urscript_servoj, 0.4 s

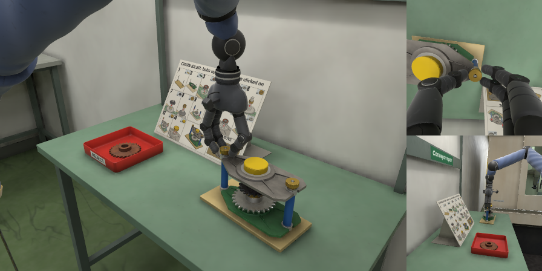R joints 36 129 -51 128 -65 18 54, 296 -719 154, 0 0 -100, 63 77 0, 26, tips 0 -25 176, 15 24 177, -15 23 177. Torso joints 588. Base. Camera -477 -731 562, 90 8 -44, 9 -100 0
servoj([0.6363, 2.2484, -0.8963, 2.2394, -1.1313, 0.3222, 0.9434])
rq_move(212)
set_thumb([0.000, -0.025, 0.176])
set_index([0.015, 0.024, 0.177])
set_middle([-0.015, 0.023, 0.177])
set_torso([0.588])
set_base([0.000, 0.000, 0.0000])

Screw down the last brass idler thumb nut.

servoj([0.5950, 2.2711, -0.8948, 2.2392, -1.0776, 0.3320, 0.1847])
rq_move(206)
set_thumb([0.000, -0.026, 0.176])
set_index([0.015, 0.026, 0.178])
set_middle([-0.015, 0.026, 0.177])
set_base([0.000, 0.000, -0.0004])
